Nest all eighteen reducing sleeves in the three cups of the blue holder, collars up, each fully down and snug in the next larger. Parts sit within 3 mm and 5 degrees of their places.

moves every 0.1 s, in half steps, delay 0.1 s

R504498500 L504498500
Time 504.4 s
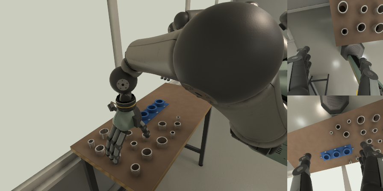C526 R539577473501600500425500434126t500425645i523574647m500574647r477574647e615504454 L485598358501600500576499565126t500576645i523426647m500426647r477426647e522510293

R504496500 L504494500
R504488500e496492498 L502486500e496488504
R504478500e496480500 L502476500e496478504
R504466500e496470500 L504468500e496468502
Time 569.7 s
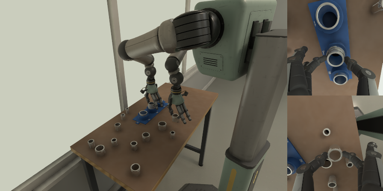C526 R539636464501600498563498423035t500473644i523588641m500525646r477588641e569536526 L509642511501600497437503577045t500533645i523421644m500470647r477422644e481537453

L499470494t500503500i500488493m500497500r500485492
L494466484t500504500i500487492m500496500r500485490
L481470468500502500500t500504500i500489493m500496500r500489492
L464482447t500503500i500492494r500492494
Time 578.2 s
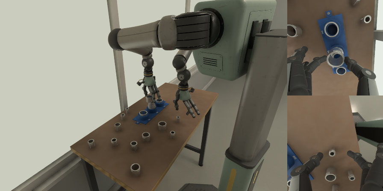C526 R555639475501600498563498423064t500458645i523602629m500540646r477602629e582537537 L509626509501600498439502579042t500532645i523422645m500472646r477421645e478524454

L563492582502496500500e584484576
L554502575
R500498498502500500500 L547514564502498500500
L532534541
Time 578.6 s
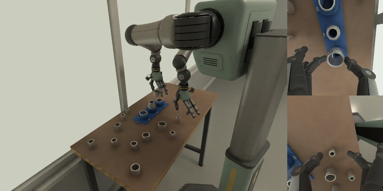C526 R555639475501600498564498423064t500458645i523602629m500540646r477602629e582537536 L521626527502600498437503578042t500532645i523422645m500472646r477421645e496524468

L518546522
L507542507
L502526502
L500512496
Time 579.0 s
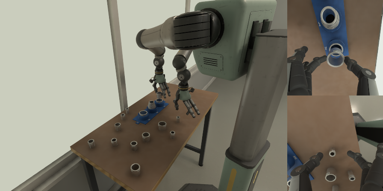C526 R555639475501600498563498423064t500458645i523602629m500540646r477602629e582537536 L525635532502600498437503578042t500532645i523422645m500472646r477421645e503529470

hold
L500498496
L500498498
hold
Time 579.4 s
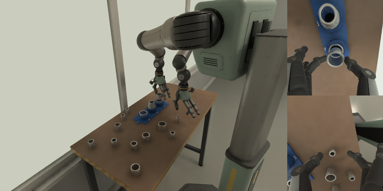C526 R555639475501600498564498423064t500458645i523602629m500540646r477602629e582537536 L525636532502600499437502578042t500532645i523422645m500472646r477421645e503530470

hold
hold
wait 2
R500500496 L499496494
hold
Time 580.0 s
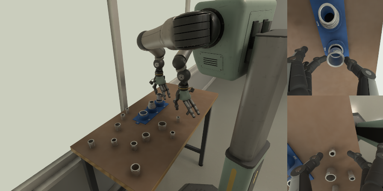C526 R555639475501600498564498423064t500458645i523602629m500540646r477602629e582537536 L525636532502600499437502578042t500532645i523422645m500472646r477421645e503530470

R500498496 L499498494
L500498496
hold
hold
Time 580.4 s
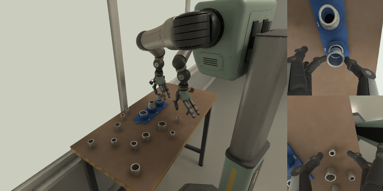C526 R554639475501600498564498423064t500458645i523602629m500540646r477602629e582537536 L525636532502600499437502578042t500532645i523422645m500472646r477421645e502530470

L502500498
L500504498
L500506498
L500506498
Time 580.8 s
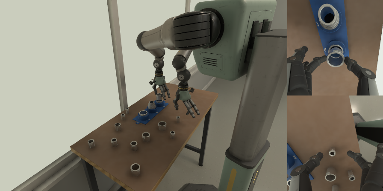C526 R555639475501600498564498423064t500458645i523602629m500540646r477602629e582537536 L525637532502600498437502578042t500532645i523422645m500472646r477421645e503531470

L502508498
L502512496
L500514496
L500516496
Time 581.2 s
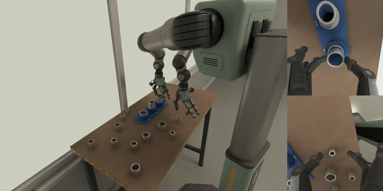C526 R555639475501600498564498423064t500458645i523602629m500540646r477602629e582537536 L525640532502600499437502578042t500532645i523422645m500472646r477421645e504533470

L502518496
L502518498500500502500
L500514498
L502510498
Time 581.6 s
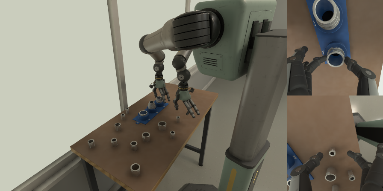C526 R554639475501600498564498423064t500458645i523602629m500540646r477602629e582537536 L525644532501600498437502578042t500532645i523422645m500472646r477421645e507535471

hold
L500500496
hold
hold
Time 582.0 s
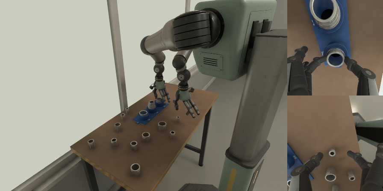C526 R555639475501600498564498423064t500458645i523602629m500540646r477602629e582537536 L525645532501600498437502578042t500532645i523422645m500472646r477421645e507536471

Lt500492498m500512498
L502498498t500497499m500504499
Lt500501500m500500499
L500498496m500500499
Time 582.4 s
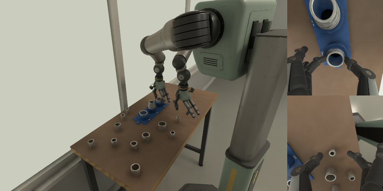C526 R555639475501600498564498423064t500458645i523602629m500540646r477602629e582537536 L525645532501600498437502578044t500532645i523422645m500471646r477421645e507536471

Lt500501500m500499500
L500496496t500501500
L502486498t500503500i500498499m500497500r500498499
L502472496m500498500
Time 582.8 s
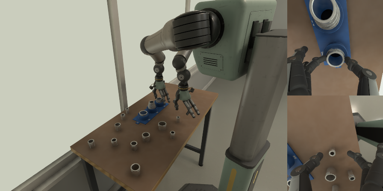C526 R555639475501600498564498423064t500458645i523602629m500540646r477602629e582537536 L525644532501600498437502578047t500534645i523422645m500469646r477421645e507536471

L499452490t500504500i500493497m500495500r500493497
L496440478i500488494r500487492
L489448455t500502500i500486492r500485490
L485464433i500487491r500489492
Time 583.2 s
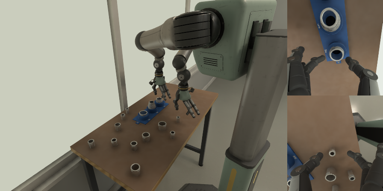C526 R555639475501600498564498423064t500458645i523602629m500540646r477602629e582537536 L524634527501600499437501578055t500537645i523411639m500465646r477410639e497528467

L479482412i500488491r500491493
L476496400i500491493
L473504392r500496497e427496439
L475506392i500497498r500496497
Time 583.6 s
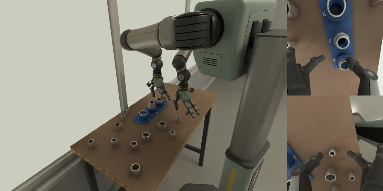C526 R554639475501600498564498423064t500458645i523602629m500540646r477602629e582537536 L518632507500600499437501578055t500538645i523399630m500465646r477403634e479526455

L477504396
L475504394r500496496
L475504396
L475504396r500496496
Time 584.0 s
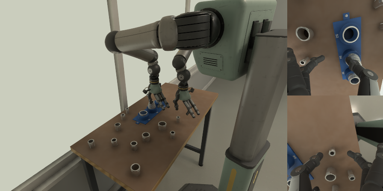C526 R554639475501600498564498423064t500458645i523602629m500540646r477602629e582537536 L512633484501600499437501578055t500538645i523397629m500465646r477401632e466526439

L475504396r500497498
L477504394e462494419
L477504396r500496497
L476504398r500498498
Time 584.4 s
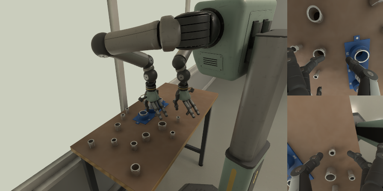C526 R554639475501600499564498423064t500458645i523602629m500540646r477602629e582537536 L506634461501600499437501578055t500538645i523397629m500465646r477398630e457526420

L475504396
L477504394r500499499
L478504398
L477504396
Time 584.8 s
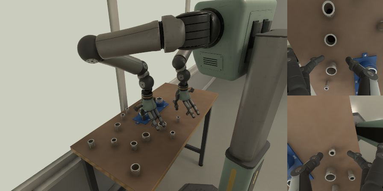C526 R554639475501600499564498423064t500458645i523602629m500540646r477602629e582537536 L500635439501600499437501577055t500538645i523397629m500465646r477399631e453525396

L477502394498500500500e508504362
L477502396e520500357
L477504396e532490358
L477504396e548486360
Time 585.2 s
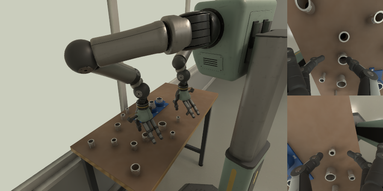C526 R554639475501600499564498423064t500458645i523602629m500540646r477602629e582537536 L494636416501600499437502577055t500538645i523397629m500465646r477399630e457525365

L477502396
L477502396
L478504400
L478508402500500500500
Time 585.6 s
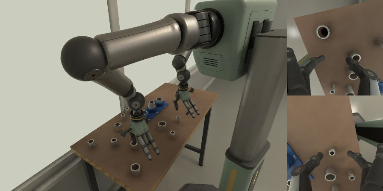C526 R554639475501600499564498423064t500458645i523602629m500540646r477602629e582537536 L488637394501600498437502577055t500538645i523397629m500465646r477399630e471518338

L484516417
L488524437
L492526465
L497522486
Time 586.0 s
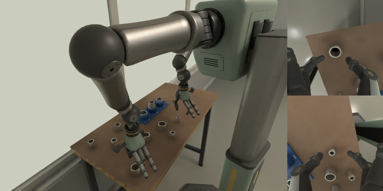C526 R554639475501600499564498423064t500458645i523602629m500540646r477602629e582537536 L485642380501600499437502577055t500538645i523397629m500465646r477399630e479514329

L502512498
hold
L504500500
hold
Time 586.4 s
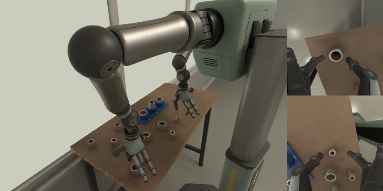C526 R554639475501600499563498423064t500458645i523602629m500540646r477602629e582537536 L484644380501600499437502577055t500538645i523397629m500465646r477399630e478515330

hold
hold
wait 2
L504498502
L504498504
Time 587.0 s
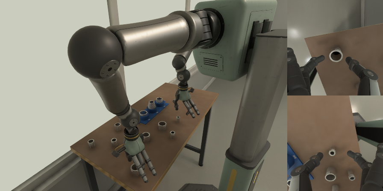C526 R554639475501600499564498423064t500458645i523602629m500540646r477602629e582537536 L485644380501600499437502577055t500538645i523397629m500465646r477399630e478515330

hold
hold
hold
R493500495500498500500
R483500488500492500500
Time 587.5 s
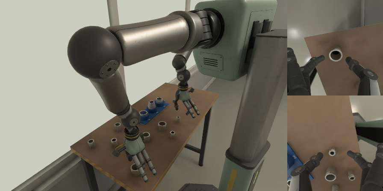C526 R554639475501600499564498423064t500458645i523602629m500540646r477602629e581537536 L485644380501600499437502577055t500538645i523397629m500465646r477399630e478515331

R464500480500484500500
R445502471500478500500
R428502463500474500500
R421502458500470500500
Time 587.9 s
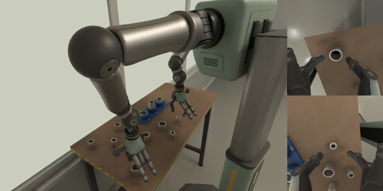C526 R544640470502600499573498432064t500458645i523602629m500540646r477602629e572537528 L485644380501600499437502577055t500538645i523397629m500465646r477399630e478515331

R419502456500468502500
R426504459500470502500
R438506466500476502500
R453510475500482502500
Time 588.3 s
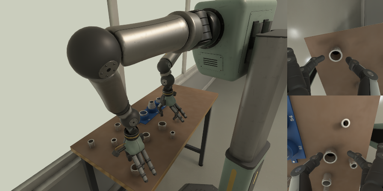C526 R527641460502600499587498450064t500458645i523602629m500540646r477602629e561537515 L484644380501600499437502577055t500538645i523397629m500465646r477399630e478515331

R475514487500490500500
R491514495500496500500
R500508498
R502502500
